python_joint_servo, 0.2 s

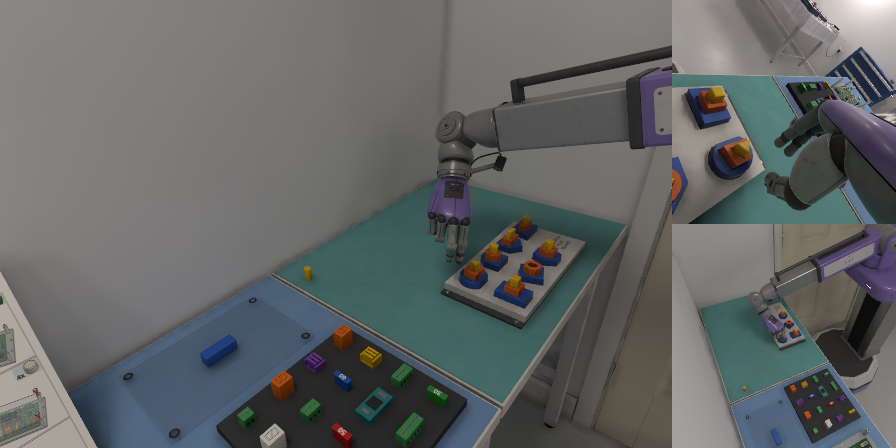R joints 4 74 180 34 -96 -128, 616 61 826, 1 7 -100, -50 86 6, 30, tips 15 26 122, 24 72 123, 6 70 123, -8 30 74, -17 32 63. Torso joints 706. Base. Camera 280 704 1272, 63 -62 -47, -72 -69 -6
arm.servo_j([0.065, 1.288, 0.180, 0.591, -1.676, -2.229])
arm.gripper.move(0.030)
arm.move_thumb(0.015, 0.026, 0.122)
arm.move_index(0.024, 0.072, 0.123)
arm.move_middle(0.006, 0.070, 0.123)
arm.move_ring(-0.008, 0.030, 0.074)
arm.move_little(-0.017, 0.032, 0.063)
torso.move(0.706)
base.move(0.000, 0.000, 0.000)

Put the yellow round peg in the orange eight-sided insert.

arm.servo_j([0.029, 1.299, 0.198, 0.656, -1.539, -2.027])
arm.move_thumb(0.015, 0.025, 0.122)
arm.move_index(0.024, 0.071, 0.123)
arm.move_middle(0.006, 0.071, 0.123)
arm.move_ring(-0.009, 0.031, 0.077)
arm.move_little(-0.018, 0.033, 0.069)
